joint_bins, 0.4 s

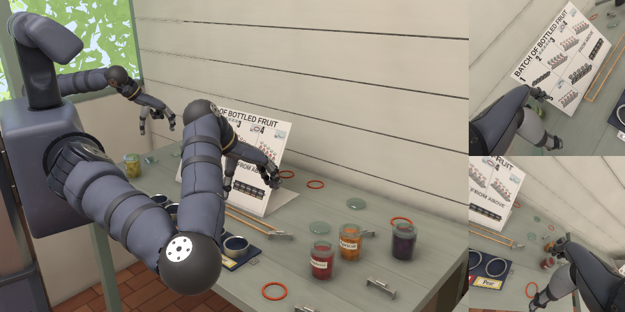R joints 51 74 -25 140 72 -95 55, 405 -284 242, 0 0 -100, 100 0 0, 96, tips 15 -12 123, 21 106 124, 4 106 125, -13 107 122, -28 104 102. L joints 83 94 -70 138 78 -68 38, 401 323 211, 0 0 -100, -99 17 0, 85, tips 15 3 125, 24 -96 126, 6 -97 125, -10 -40 66, -21 -39 59. Torso joints 689. Base. Camera -20 -1044 700, 42 81 -40, 87 -48 -6

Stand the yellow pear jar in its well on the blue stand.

128 127 128 128 128 128 128 255 128 128 128 128 128 128 128 128 128 128 128 128 128 128 128 127 195 98 116 167 173 33 225 128 128 128 128 128 128 128 128 128 128 128 128 128 128 128 128 128 128 128
